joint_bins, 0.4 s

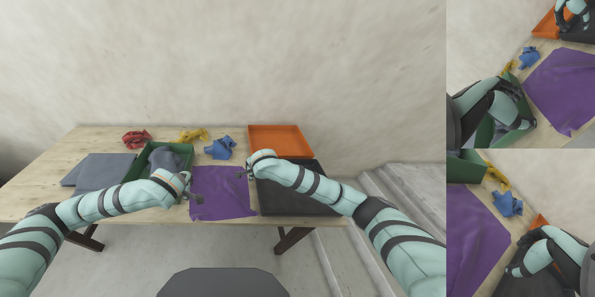R joints 47 38 -50 111 58 -106 99, 485 -110 921, -1 -1 -100, 100 1 -1, 43, tips 13 12 104, 18 67 105, 4 67 105. L joints 44 44 -51 136 71 -128 122, 386 121 961, 0 0 -100, -100 -1 0, 44, tips 13 -11 104, 18 -68 106, 4 -68 105. Torso joints 294. Base. Head 0 40. Camera 115 0 1429, 71 0 -70, 0 -100 0

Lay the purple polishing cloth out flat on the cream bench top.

142 109 124 74 111 166 98 133 128 128 128 128 128 128 128 128 128 128 128 128 128 128 128 128 141 128 128 128 128 128 128 128 128 128 128 128 128 128 128 128
